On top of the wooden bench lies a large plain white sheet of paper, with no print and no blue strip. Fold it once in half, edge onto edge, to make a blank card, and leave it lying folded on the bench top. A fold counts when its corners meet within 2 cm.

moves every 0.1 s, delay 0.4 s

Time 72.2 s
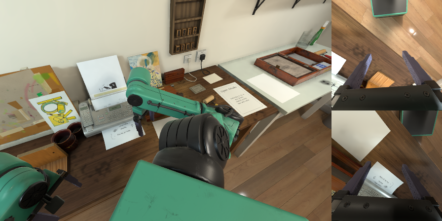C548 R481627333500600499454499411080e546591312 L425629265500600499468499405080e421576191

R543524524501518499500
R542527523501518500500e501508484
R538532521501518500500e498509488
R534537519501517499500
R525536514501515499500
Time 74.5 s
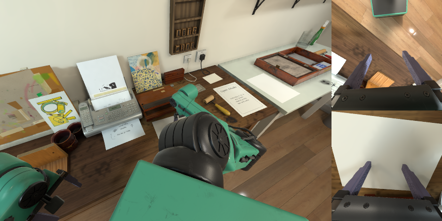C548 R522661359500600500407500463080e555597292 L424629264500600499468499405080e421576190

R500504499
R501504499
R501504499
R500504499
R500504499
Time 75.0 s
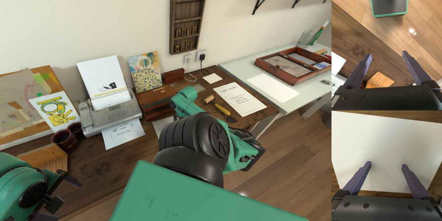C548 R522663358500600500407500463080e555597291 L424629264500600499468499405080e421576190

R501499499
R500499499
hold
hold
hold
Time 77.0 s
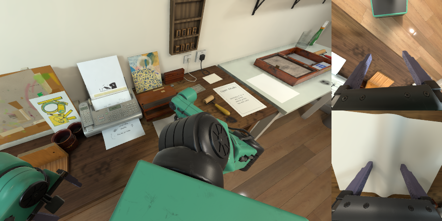C548 R522665359500600500407500463073e554598293 L424629265500600500468500405080e421576191

hold
R501505498500500500492
hold
R501505499499501500503
hold
R501505498500500500495
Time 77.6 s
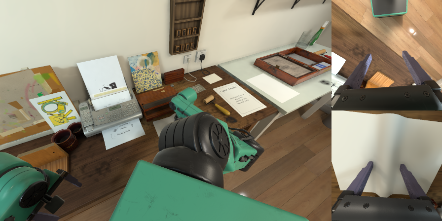C548 R522665359500600501407500463063e554598292 L424629265500600500468500405080e421576191

R502505498500500500490
R502505498500500500490
hold
R501505499499500500504
hold
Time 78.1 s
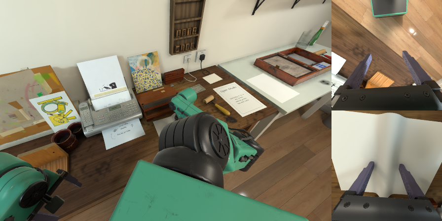C548 R522665359500600501407500463065e554598292 L424629265500600500468500405080e421576191

R502505499500500500490
R502505499500500500490
R501505499500500500490
hold
R501505499500500500493
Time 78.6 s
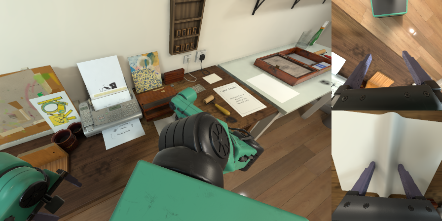C548 R522665359500600500407500463059e554598293 L424629265500600500468500405080e421576191

R501504499
hold
hold
hold
hold
R502503499499500500492
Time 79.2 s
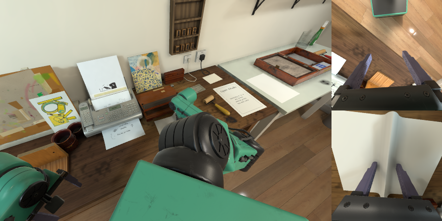C548 R522665359500600501407500463045e554598292 L424629265500600500468500405080e421576191

hold
R501501499500500500496
R501498499
R501496499500500500494
R501493498
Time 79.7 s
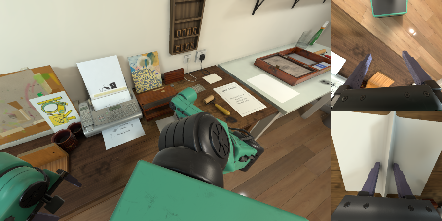C548 R522665359500600500407500463035e554598292 L424629265500600499468500405080e421576191

R500491498500500500495
R500490499
R501488499500500500495
R501486499
R501482499500500500495
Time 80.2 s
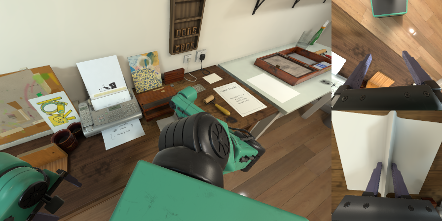C548 R522664358500600500407500463025e555597291 L424629264500600499468499405080e421576190

R500479499
R500476499500500500495
R501473499500500500495
R501471499
R500470499
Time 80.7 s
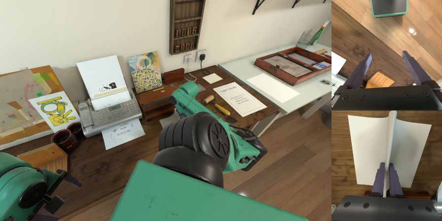C548 R522655358500600500407500463010e555596291 L424629264500600499468499405080e421576190

R500472499500500498500
R500476499502500495500
R501484499502501494500
hold
R500498499500500499500
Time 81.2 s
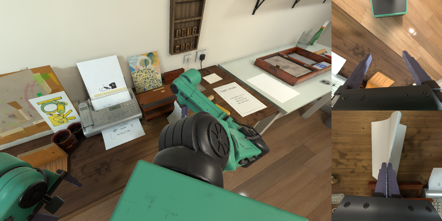C548 R522642358500600500407500463002e556595293 L424629264500600499468499405080e421576190

hold
hold
hold
hold
hold
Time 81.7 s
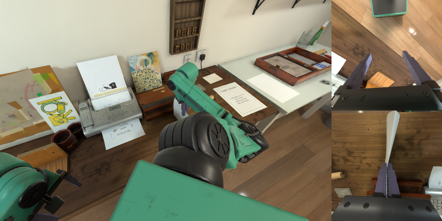C548 R522635358506600502407507464002e557593295 L424629265500600499468499405080e421576190

R503497499503500493500
R506495500506500485500
R507497502507500482500
R508502502507500482500e503486513
R508505502507500482500
R506505501507499482500
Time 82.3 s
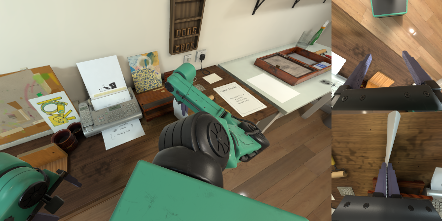C548 R522635358511599504407511464002e557593296 L424629264500600499468499405080e421576190

R504506500507500482500
R501508499507500483500
R496511497507500483500
R492513496507500483500e480492529
R488516494506499485500e474487534
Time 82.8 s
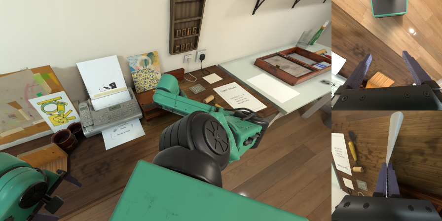C548 R526636360547587518420550468002e557586303 L424629264500600499468499405080e421576190

R485519493505499488500e468488534
R484523492503500494500e467489529
R484525492e470491522
R486524492499500501500e476500512
R489521493499500501540e484512502
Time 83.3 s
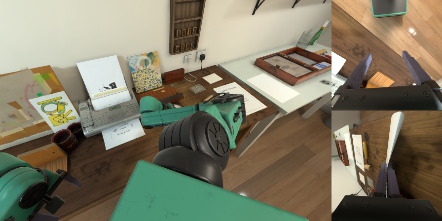C548 R522644358571565528440576476002e548582317 L424629264500600499468499405080e421576190

R493513495499500501540e492512498
R497505497499500501540
R500501498499500501511
R499499498499500502500
R492499496498500508500e501484507
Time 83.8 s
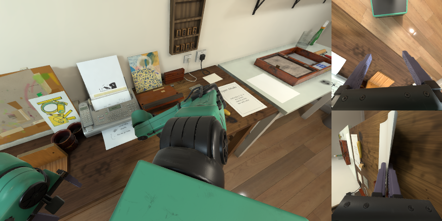C548 R515656355574561529443579478020e534581326 L425629264500600499468499405080e421576190

R484499493495500514500e501470512
R476496489493500517500e501470510
R472495487493500517500e506485502
R475492488493500516500e518503491
R482488489494500515486
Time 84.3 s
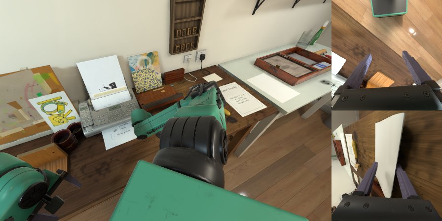C548 R513657355570565528439576476047e533579327 L425629264500600499468499405080e421576190

R496489486496500510500
R509493481498500506460
R517497479499500504460
R521500479499501503460e526513471
R526504479499501502500e527518462
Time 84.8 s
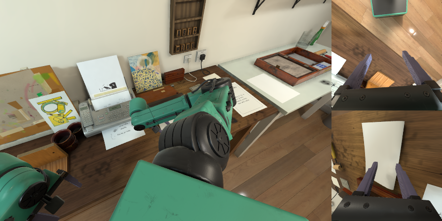C548 R500654349547586518420550468047e540574326 L425629264500600499468499405080e421576190

R528506480499500502484e526514459
R519504488e516506474
R507501496
hold
hold
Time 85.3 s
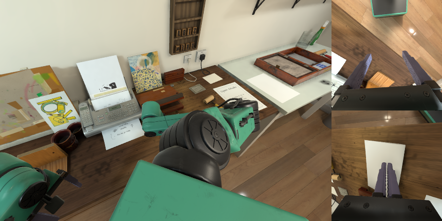C548 R510654338538591515415541467000e555581310 L425629264500600499468499405080e421576190

R490503494500498500500e494511499
R481507489500496500500e488517503
R484511491
R492514495
R497516498500500501500
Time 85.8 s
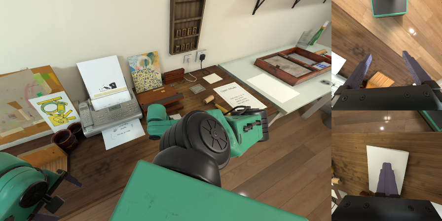C548 R513654336538591515415541466000e559583304 L424629265500600499468499405080e421576190

R499515499
R500510499
R501506499
hold
R501501499
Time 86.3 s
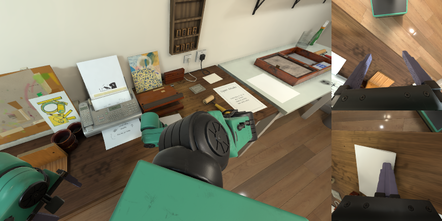C548 R507662333538591516416541463000e554589306 L425629265500600499468499405080e421576190

R500494500
R499485503
R495480512
R491480521e491494516
R486484533e483493524
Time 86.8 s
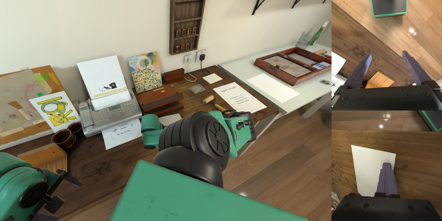C548 R506664333537591516416541463000e553589306 L424629265500600499468499405080e421576191

R482490543e477496526
R480497546e473497526
R481502544e471495525
R485509535
R489515525
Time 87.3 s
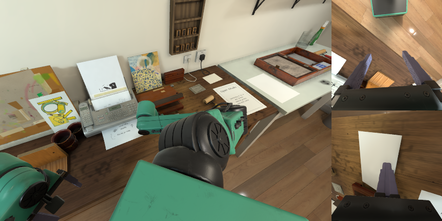C548 R501656345537591516416541463000e549587312 L424629265500600499468499405080e421576191

R495517512
R499515503
R501512498
R501507498
R500503498
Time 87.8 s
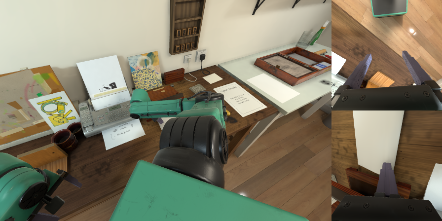C548 R493660365538591516416541464000e536585323 L425629264500600499468499405080e421576190

hold
hold
hold
R500490498
R500477498500500500540
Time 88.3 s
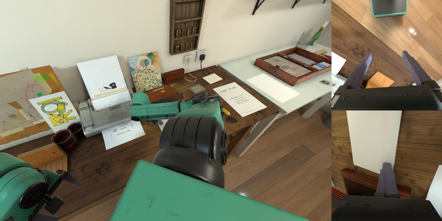C548 R492664365537591516416541464000e533587324 L425629265500600499468500405080e421576191

R500465494500500500540
R500458488500500500540
R499455485500500500540e508489502
R499460485500501499540e506483506
R499476490e502486506
R500491496499500499500
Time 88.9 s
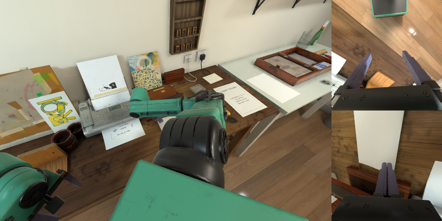C548 R492656364537591516416540463016e536585323 L425629264500600499468499405080e421576190

hold
R501499499
hold
hold
R501499498
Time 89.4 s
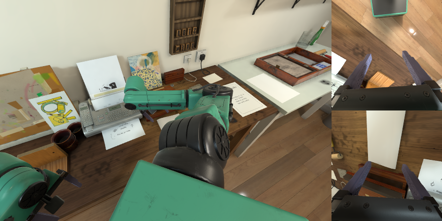C548 R491640359537591517416540463080e539579324 L425629265500600499468499405080e421576191

R501499498
R501499498
hold
hold
hold
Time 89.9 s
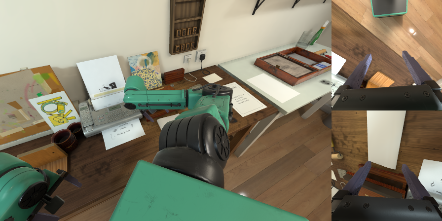C548 R491640359537591516416541463080e539579324 L425629264500600499468499405080e421576190

hold
hold
hold
hold
hold
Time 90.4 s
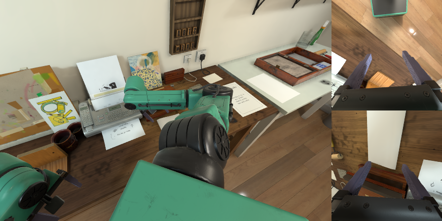C548 R492640359537591516416541463080e539579324 L425629264500600499468499405080e421576190

hold
hold
hold
hold
hold
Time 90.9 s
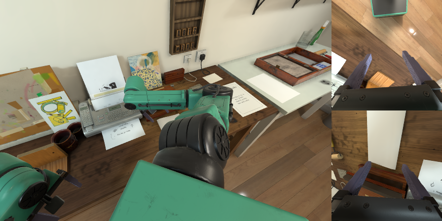C548 R492640359537591516416541463080e539579324 L425629264500600499468499405080e421576190

done
